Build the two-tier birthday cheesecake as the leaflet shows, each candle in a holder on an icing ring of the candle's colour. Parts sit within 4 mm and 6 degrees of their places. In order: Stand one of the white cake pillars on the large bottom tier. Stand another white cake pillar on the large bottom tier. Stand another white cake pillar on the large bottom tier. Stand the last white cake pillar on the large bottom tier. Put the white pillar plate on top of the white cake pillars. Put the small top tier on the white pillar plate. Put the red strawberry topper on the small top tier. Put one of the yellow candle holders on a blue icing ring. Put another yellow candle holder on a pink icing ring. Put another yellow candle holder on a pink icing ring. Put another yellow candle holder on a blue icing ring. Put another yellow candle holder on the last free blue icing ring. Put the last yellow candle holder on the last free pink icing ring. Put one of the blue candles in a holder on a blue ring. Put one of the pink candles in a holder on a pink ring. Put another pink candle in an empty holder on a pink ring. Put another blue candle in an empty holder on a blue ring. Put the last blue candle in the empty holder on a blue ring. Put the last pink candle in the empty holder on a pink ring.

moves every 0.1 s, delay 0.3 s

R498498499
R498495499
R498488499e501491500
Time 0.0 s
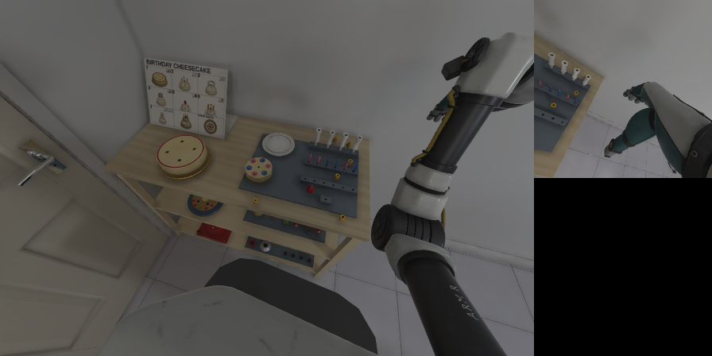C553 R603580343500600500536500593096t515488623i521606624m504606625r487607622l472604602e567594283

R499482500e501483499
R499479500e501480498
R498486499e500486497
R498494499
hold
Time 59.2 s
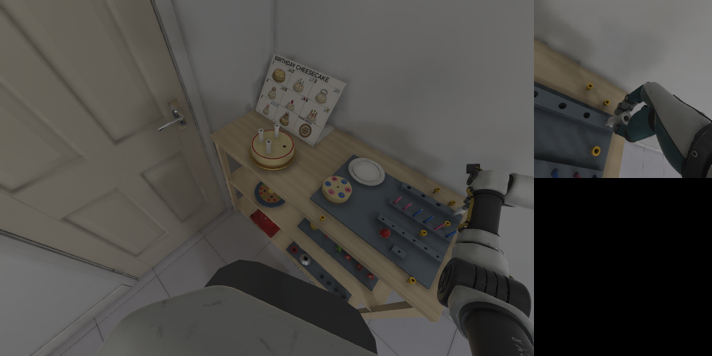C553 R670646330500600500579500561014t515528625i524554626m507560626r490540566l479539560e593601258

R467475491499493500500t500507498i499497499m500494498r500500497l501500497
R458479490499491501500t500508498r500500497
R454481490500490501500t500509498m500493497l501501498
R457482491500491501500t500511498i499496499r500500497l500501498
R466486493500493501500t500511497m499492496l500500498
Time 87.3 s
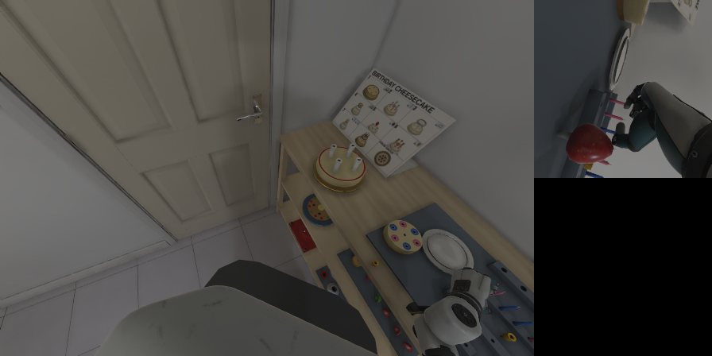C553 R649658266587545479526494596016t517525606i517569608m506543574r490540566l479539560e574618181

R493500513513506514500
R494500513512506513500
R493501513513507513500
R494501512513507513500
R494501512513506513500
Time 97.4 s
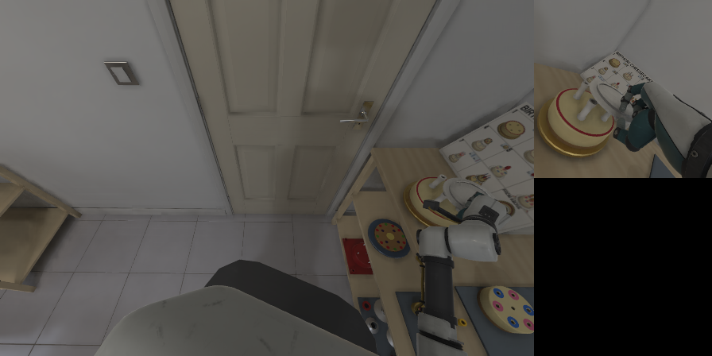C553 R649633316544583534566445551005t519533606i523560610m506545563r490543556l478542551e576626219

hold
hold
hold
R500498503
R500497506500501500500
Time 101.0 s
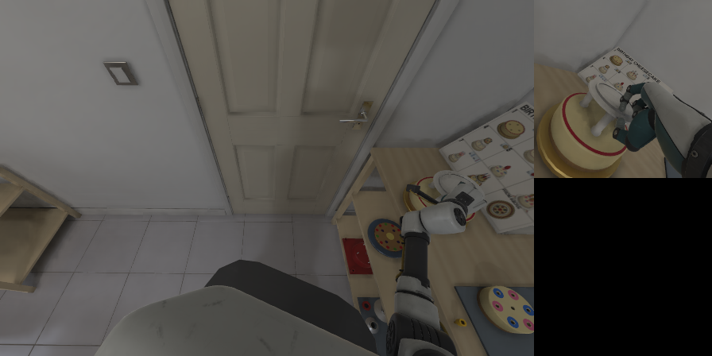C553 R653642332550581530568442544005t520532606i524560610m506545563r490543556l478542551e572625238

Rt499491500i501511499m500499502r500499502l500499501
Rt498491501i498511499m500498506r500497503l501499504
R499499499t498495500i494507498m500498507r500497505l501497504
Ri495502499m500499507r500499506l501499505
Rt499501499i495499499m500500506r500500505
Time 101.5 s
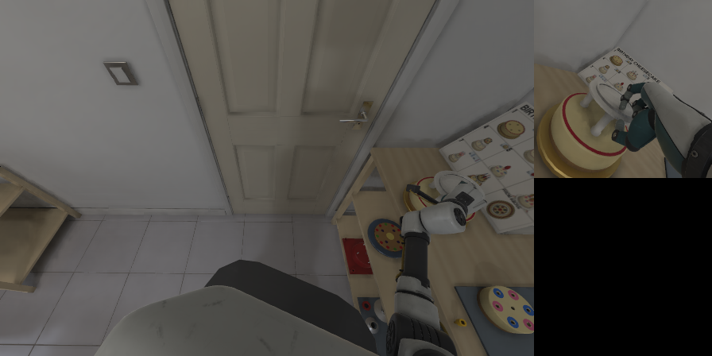C553 R653642332550581530568442544012t519528607i525565610m506545563r490543556l478541551e572625238

Rr500499503l500500503
Rr500500502
R499498500r500500502l500500502
R500496500l501500502
R501493501
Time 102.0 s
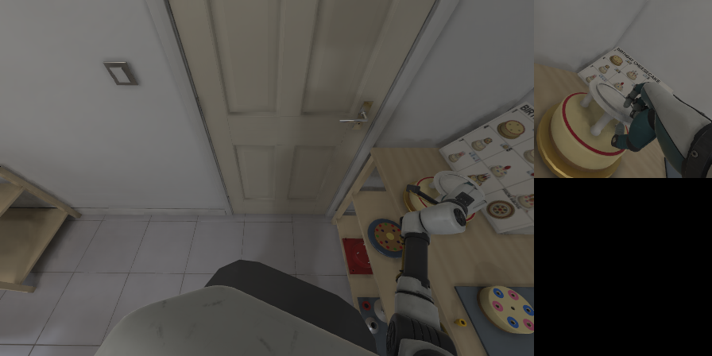C553 R653642331550581530568442544019t517523606i518571608m506543573r490540564l478540557e572625238

R501490500r500500501
R499487500
R498483498
R498479496500501501500
R499481495500502501500
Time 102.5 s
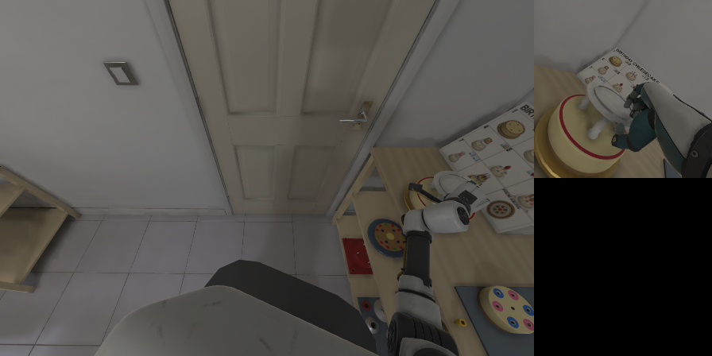C553 R654640332550581530568442544019t517524606i517571608m506543574r490540566l479539560e573625238

hold
R498496499
hold
hold
Ri499500500
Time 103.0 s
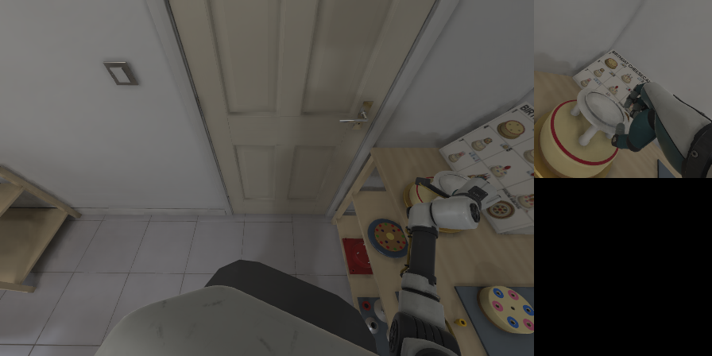C553 R654633330550582530570442543019t517524606i517571608m506543574r490540566l479539560e573625238

Rt500496504i499506503m500501504
Rt500482513i499524507m499510522r500501511l500500502
Rt500463513i501543505m498542540r497521540l499504526
R499498500t498449500i504548498m498573533r496561547l495535545
Rt497457488i502533492m499572513r494587526l491576529
Rt497475487i503518492m499547496r499565504l490577503
Rt500492493i502507496m500522493r502531492l495550483
Rt500498497m500509496r503513493l500517487
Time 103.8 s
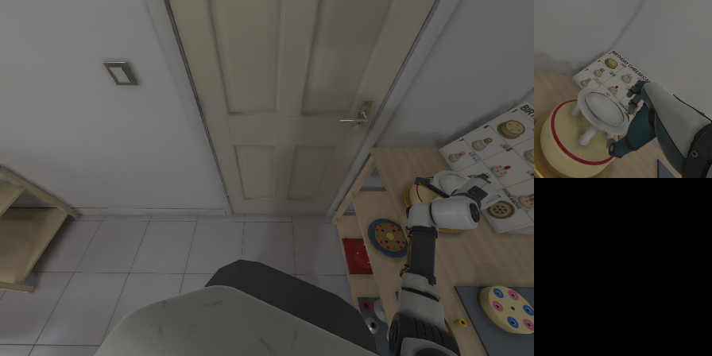C553 R654633330550582529570442543091t517489621i517612615m505579614r487558605l478543586e573625238

R499498499t501502502i501496504m500498503r501500502l503501499
R500499495500501501500t500504503m500496504r500498503l501499501
R501501488500503503500t500504504i500495504r500495504
R504504478499507505500t500505504i500495504m500496504r500497502l500499501
R506507468499510508500t500504503i500496504m500496503
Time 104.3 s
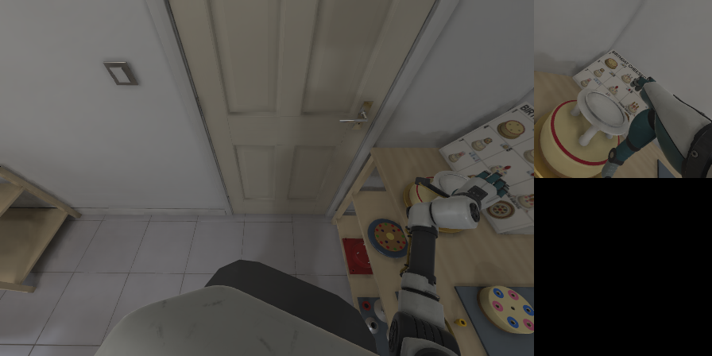C553 R654633330550582529570442543096t515465608i521629608m504629609r487628607l471620588e573625238

R509509460499513510500t500504502
R509511455499515511500t500501500i500499500
R509511453498516512500t500506503i500496501m500497501
R509511453498516512500t500500501i500499500m500499500
R510512453498516512500t500502501i500497502m500498500
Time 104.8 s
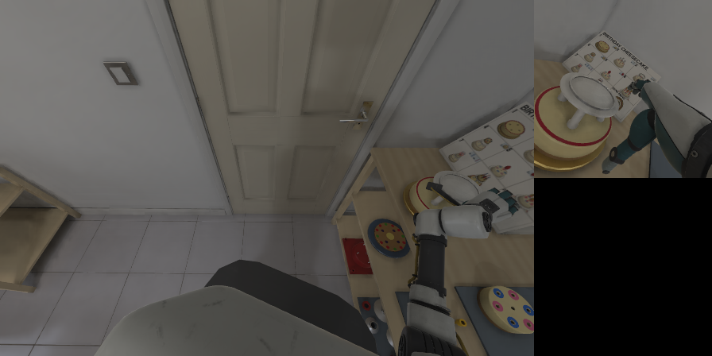C553 R657637317543587522581451533096t515471613i521622614m504622616r487622612l471618591e576625231

R511513453498516512500t500507504i500494503m500497501
R510511453498516512500t500497498i500501500m500502500
R510510452498516512500t500497499l501499502
R509510452498516512500m500503499
R509511452498516512500t500499499l500500501
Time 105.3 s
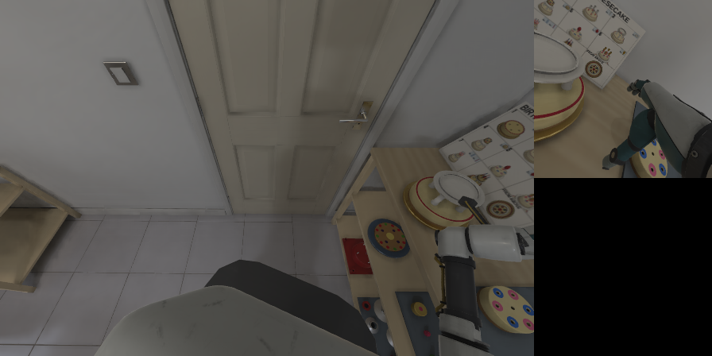C553 R662644293528595510595471509096t515475616i521617616m504619616r487622612l471618591e585622217

R509510455498515511500
R508508459498513510500l500501499
R506506469498510508500
R503504479499507506500
R501501490
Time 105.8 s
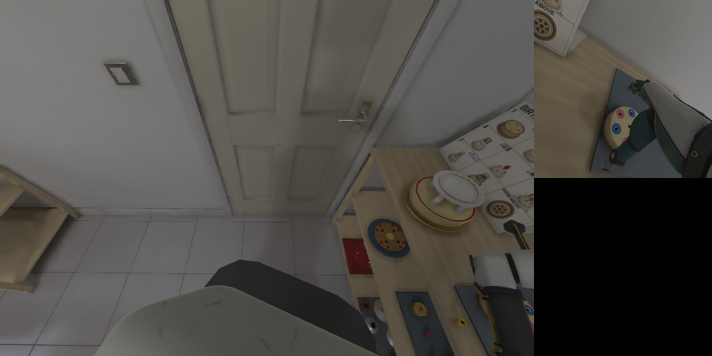C553 R667651268509600502598492481096t515473614i521620615m504621616r487622612l472617592e597611201

hold
hold
R499499501
hold
hold
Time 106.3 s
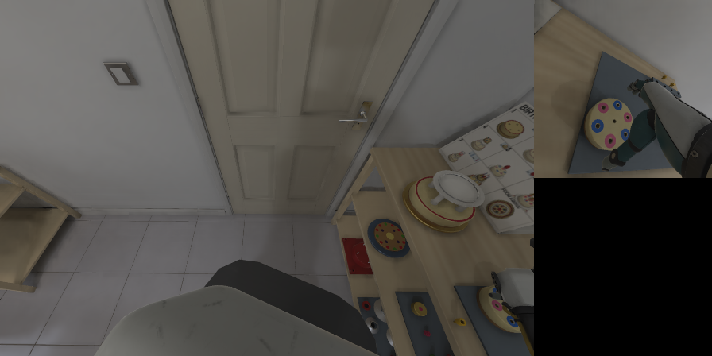C553 R668654258500600500596500471096t515473614i521620615m504621616r487622612l472618592e602603195

hold
R499499501
R499499502
hold
hold
hold
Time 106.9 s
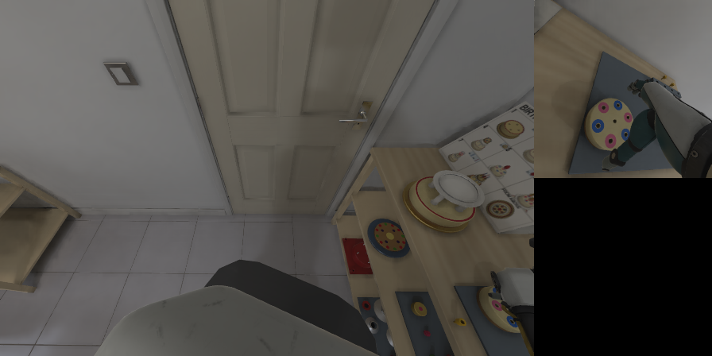C553 R668654258500600500596500471096t515473614i521620615m504621616r487622612l472618592e602604195

R499504499
R499510499
R499516499
R499519499
R499517499
R498512500
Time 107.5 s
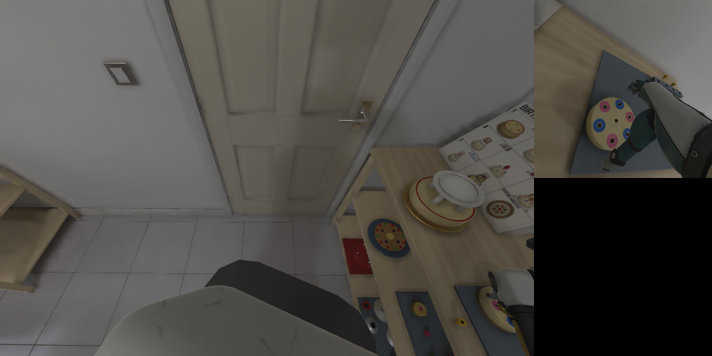C553 R668656258500600500596500471096t515473614i521620615m504621616r487622612l472618592e601605196

R499506501
hold
hold
R499498500t500503503i500495504m500495504r500496503l500495505
Rt500505504
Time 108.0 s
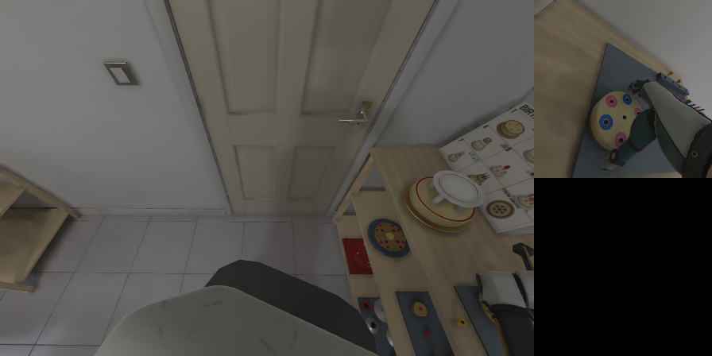C553 R668664258500600500596500471096t515473614i521620615m504621616r487622612l472618592e597610198

Rt500505503i500494504m500495504r500496503l500495505
Ri500492504m500494503r500496503l500495504
Ri500493504m500494503r500496503l500490507
Rt500502500i500494503m500495503r500496503l500496503
Rt500503502i500495503m500496503r500495503l500494504
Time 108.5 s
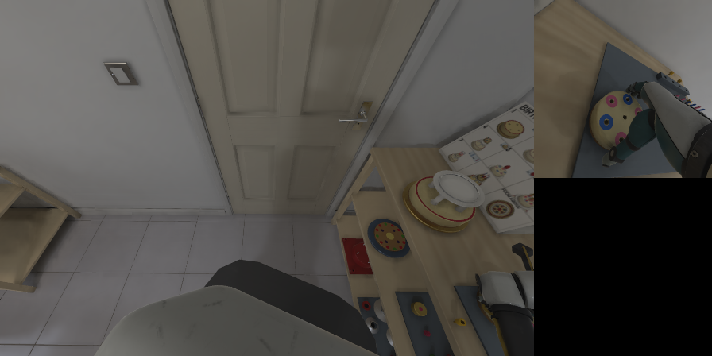C553 R668664258500600500596500471096t515477618i521615619m504616620r487618615l472611597e597610198

Rt500503502i500499500m500496503r500495503l500497502
Rt500503502m500495502r500495503
Rt500501500m500494501r500495502l500497502
Rm500494501r500495501l500496502
R499498501m500494500r500495501
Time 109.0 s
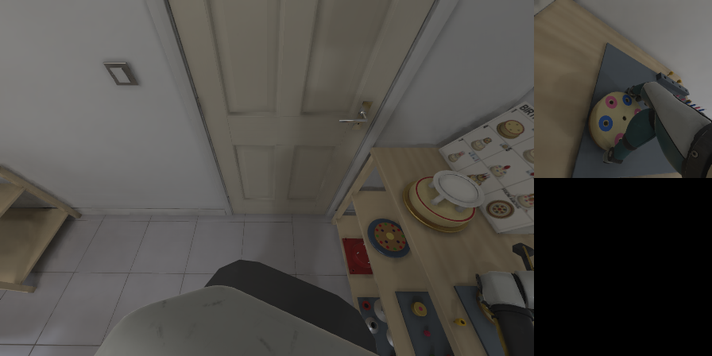C553 R668664258500600500596500471096t515480619i521610622m504609625r487610620l472602603e597610198

R499497501m500495500r500494500
R499495501t500501500i500499500m500501500r500494500l500501500
R499492501t500511504i500492503m500499501
R499489503500499500500t500522506i500487504m500496501
R499486505500498500500t500531506i500485504m500492500
